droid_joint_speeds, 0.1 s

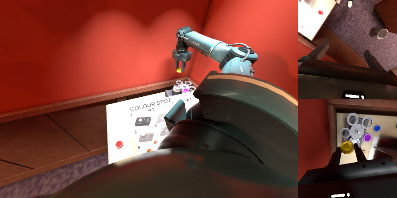R joints 112 91 -104 72 -101 98 85, 326 -684 257, -6 -13 -99, -96 26 2, 40. L joints 128 34 -94 86 -59 109 -124, 434 165 490, 0 0 -100, 0 100 0, 110. Torso joints 502. Base. Head -50 44. Camera 82 -63 584, 46 -55 -70, -77 -64 0

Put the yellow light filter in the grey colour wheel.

[-0.48, -0.05, -0.29, -0.20, 0.28, -0.72, 0.24, 0.72, 0.00, 0.00, 0.00, 0.00, 0.00, 0.00, 0.00, 0.00, 0.001, 0.000, 0.000, 0.00, 0.00, 0.00]
